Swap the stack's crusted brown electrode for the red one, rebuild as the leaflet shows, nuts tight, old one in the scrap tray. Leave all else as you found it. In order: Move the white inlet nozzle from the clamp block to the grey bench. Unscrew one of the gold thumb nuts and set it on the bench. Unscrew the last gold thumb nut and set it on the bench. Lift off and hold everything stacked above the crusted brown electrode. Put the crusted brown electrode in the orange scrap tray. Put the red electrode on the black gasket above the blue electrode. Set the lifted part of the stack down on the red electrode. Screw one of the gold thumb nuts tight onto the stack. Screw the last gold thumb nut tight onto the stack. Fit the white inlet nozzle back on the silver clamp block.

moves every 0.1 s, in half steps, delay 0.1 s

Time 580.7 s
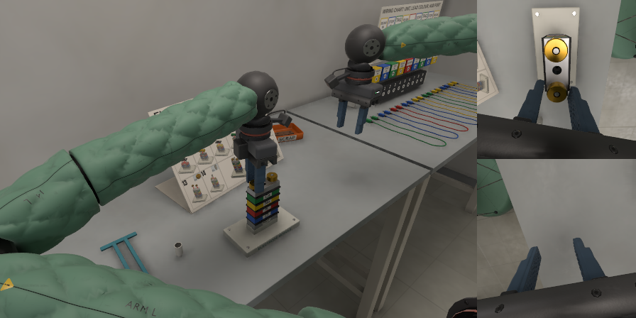C530 R573588438500600500439500579046e700528431 L508603394500600500545500411034e423566302

hold
L504496499500500500466
hold
hold
hold
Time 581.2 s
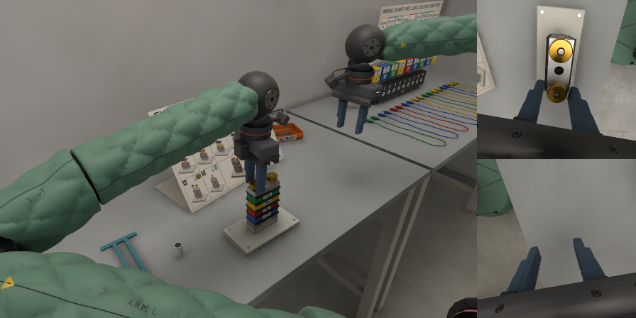C530 R573588438500600500439500579046e700528431 L508603394500600500548500413026e423566303

L502496498500508500500
L502496498500542500500
L502496498500580500500e499508508
L502496500500598500500
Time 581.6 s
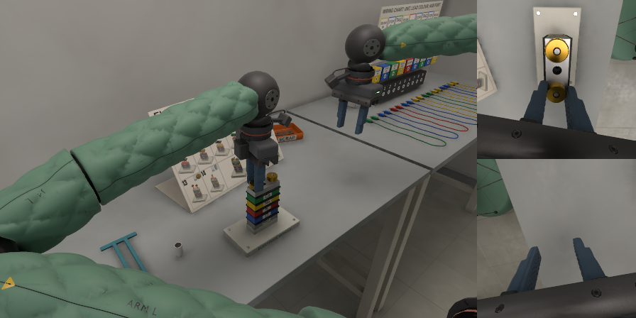C530 R573588438500600500439500579046e700528431 L508603394500600500536500407025e423566303

L502496500500600500500e499508510
L502496500500602500500
L502496500500602500500
L502494500500602500500e497514508
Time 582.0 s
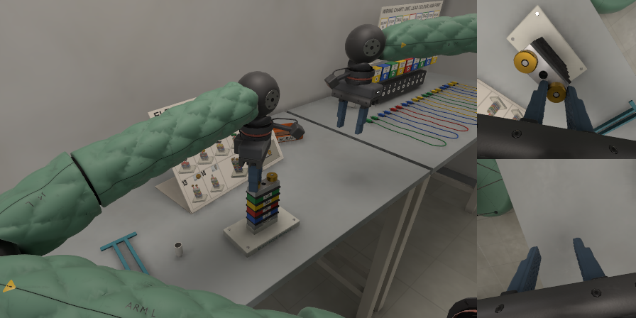C530 R573588438500600500439500579046e700528432 L508603393500600500463500407025e423568304

L502494500500604500500
L502494502500604500500e499508510
L502494502500604500500
L502494502500600500500
